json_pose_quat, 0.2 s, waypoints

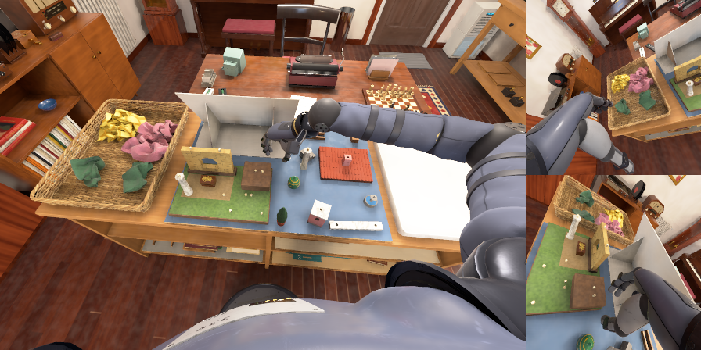R 518 -139 201, 0 0 -100, 73 69 0, 42, tips 15 18 124, 24 75 125, 6 75 125, -10 40 66, -22 39 60. L 398 463 464, 0 0 -100, -100 0 0, 96, tips 15 12 123, 21 -106 124, 4 -106 125, -13 -107 122, -28 -104 102. Base. Head -11 56. Camera 120 -14 706, 55 -11 -83, -20 -98 0
{"right": {"position": [0.518, -0.139, 0.201], "rotation": [0.001, 0.396, 0.918, 0.000], "gripper": 0.042, "thumb": [0.015, 0.018, 0.124], "index": [0.024, 0.075, 0.125], "middle": [0.006, 0.075, 0.125], "ring": [-0.010, 0.040, 0.066], "little": [-0.022, 0.039, 0.060]}, "left": {"position": [0.398, 0.463, 0.464], "rotation": [0.001, 0.707, -0.707, 0.000], "gripper": 0.096, "thumb": [0.015, 0.012, 0.123], "index": [0.021, -0.106, 0.124], "middle": [0.004, -0.106, 0.125], "ring": [-0.013, -0.107, 0.122], "little": [-0.028, -0.104, 0.102]}, "base": [0.000, 0.000, 0.000], "head": [-0.200, 0.979]}

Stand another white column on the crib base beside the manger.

{"right": {"position": [0.529, -0.179, 0.199], "rotation": [0.012, 0.395, 0.918, -0.003], "ring": [-0.010, 0.040, 0.065]}, "left": {"position": [0.398, 0.462, 0.465]}, "head": [-0.205, 0.978]}
